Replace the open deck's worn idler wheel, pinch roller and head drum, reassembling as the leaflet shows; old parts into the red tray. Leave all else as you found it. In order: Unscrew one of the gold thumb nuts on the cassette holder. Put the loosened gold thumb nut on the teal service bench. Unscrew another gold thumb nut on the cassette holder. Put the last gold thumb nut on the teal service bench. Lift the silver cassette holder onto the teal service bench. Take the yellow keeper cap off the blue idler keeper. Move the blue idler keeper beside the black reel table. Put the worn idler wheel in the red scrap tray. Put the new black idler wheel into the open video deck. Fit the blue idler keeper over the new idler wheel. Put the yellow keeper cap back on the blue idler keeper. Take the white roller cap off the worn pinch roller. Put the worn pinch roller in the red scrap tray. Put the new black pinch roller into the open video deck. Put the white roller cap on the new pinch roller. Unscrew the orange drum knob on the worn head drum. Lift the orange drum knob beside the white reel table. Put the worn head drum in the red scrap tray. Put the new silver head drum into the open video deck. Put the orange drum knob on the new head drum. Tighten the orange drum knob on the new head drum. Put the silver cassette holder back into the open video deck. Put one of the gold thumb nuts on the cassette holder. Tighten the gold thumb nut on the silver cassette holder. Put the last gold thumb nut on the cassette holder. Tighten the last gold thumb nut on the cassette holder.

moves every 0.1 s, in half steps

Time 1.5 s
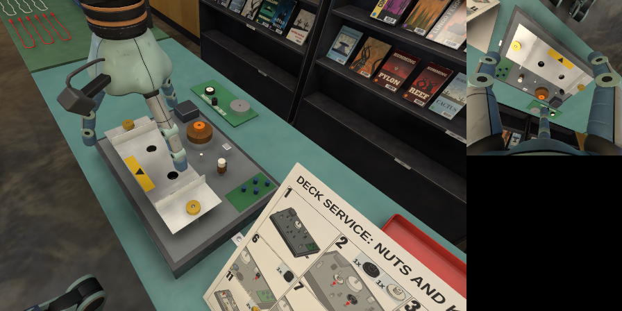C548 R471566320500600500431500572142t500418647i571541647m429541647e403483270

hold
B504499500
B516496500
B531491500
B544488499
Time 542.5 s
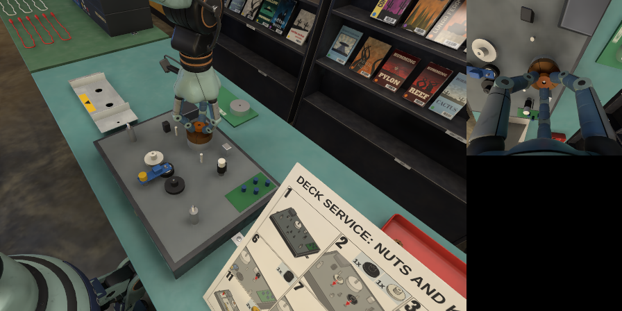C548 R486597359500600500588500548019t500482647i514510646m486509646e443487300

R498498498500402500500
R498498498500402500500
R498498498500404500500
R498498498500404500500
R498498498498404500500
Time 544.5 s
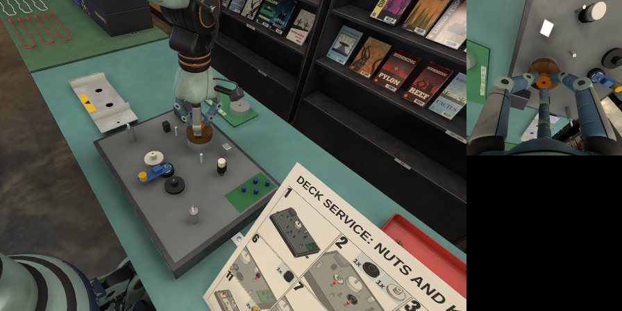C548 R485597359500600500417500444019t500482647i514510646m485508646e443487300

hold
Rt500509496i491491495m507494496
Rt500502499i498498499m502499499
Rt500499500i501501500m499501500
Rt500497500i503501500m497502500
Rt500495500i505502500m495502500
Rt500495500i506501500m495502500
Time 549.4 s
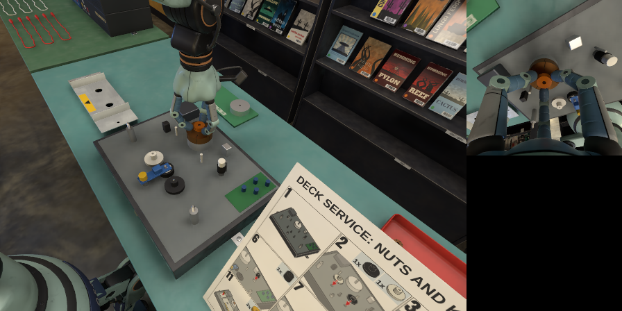C548 R486596359500600500471500404027t500478646i518511646m481511645e443487300

Rt500499501i501500501m499501501
Rt500504499i494496498m505497498
Rt500508497i489494495m510494495
Rt500512495i485491492m514491493
Ri487492493
Ri487492493m513492494
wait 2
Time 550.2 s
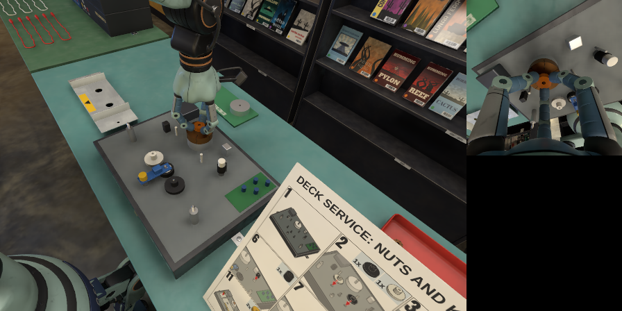C548 R485597359500600500471500404020t500482645i515509645m485509645e443487300

R500498500500492500500
R500498500500470500500
R500500500500446500500
R500500500502424500500
R500500500502410500500
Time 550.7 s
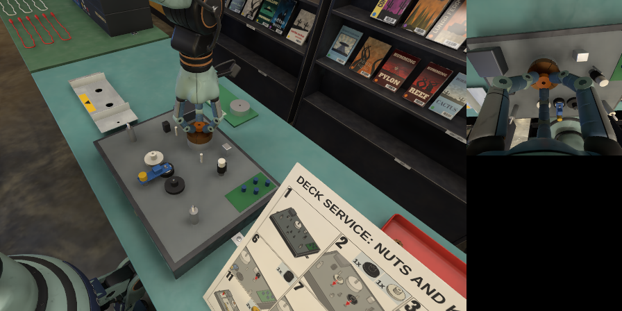C548 R486597359499600501517501401019t500482645i514509645m484509645e443487300

R500500500500404500500
R500500500500402500500
R498500500500402500500
R498500500500404500500
R498500500500402500500
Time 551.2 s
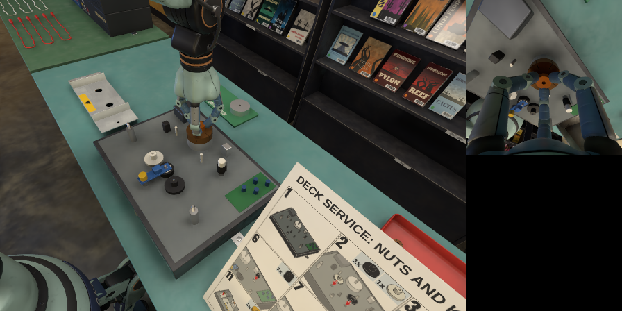C548 R486597359499600500589500454019t500482645i515509645m485509645e443487300

R498500500500400500500
R498500498500402500500
R498500498500402500500i488491493m513493493
R500500498500404500500
R500500498500402500500
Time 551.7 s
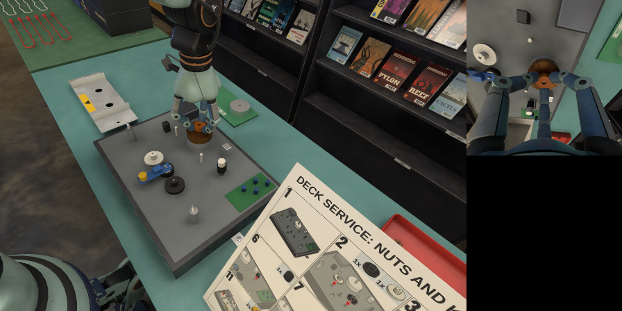C548 R486597359500600500591500542019t500482645i515509645m485509645e443487300

R500500498500402500500
R500500498500402500500
R500500498500402500500
R500500498498402500500
R500500498498402500500
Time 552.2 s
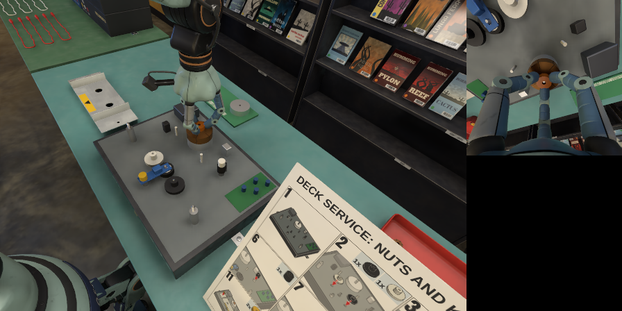C548 R486597360500600500521500598019t500482645i515509645m485509645e443487300

R500500498500402500500
R500500498500402500500
R500500498500402500500
R500500498500402500500i488490493
R502500498500404500500
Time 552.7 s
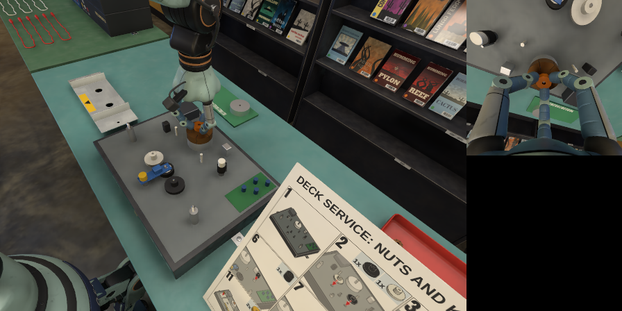C548 R485596359500600500434500576019t500482645i515509645m485509645e443487300

R502500498500402500500
R502502498500402500500
R502502498500402498500
R502500498500402498500
R502500500500402500500
